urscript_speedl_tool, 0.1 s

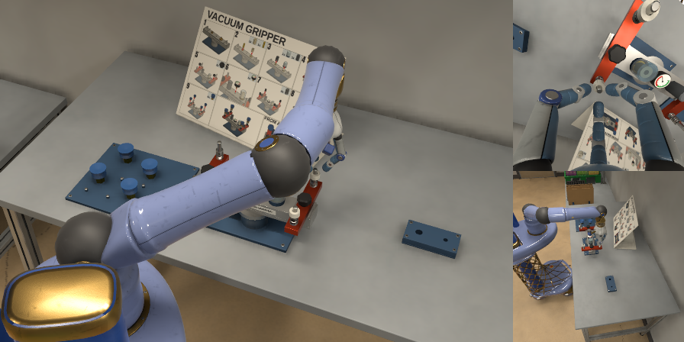R 139 969 1064, 0 100 0, -91 0 41, 26, tips 0 -21 146, 18 11 146, -18 11 146. Base. Camera 1145, 1 68 73, 100 -1 0

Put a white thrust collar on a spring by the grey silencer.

speedl(in_tool([0.014, 0.039, -0.049, 0.00, 0.00, 0.00]), a=5)
rq_move(208)
set_thumb([0.000, 0.000, 0.000])
set_index([0.000, 0.000, 0.000])
set_middle([0.000, 0.000, 0.000])
set_base([0.000, 0.000, 0.00])
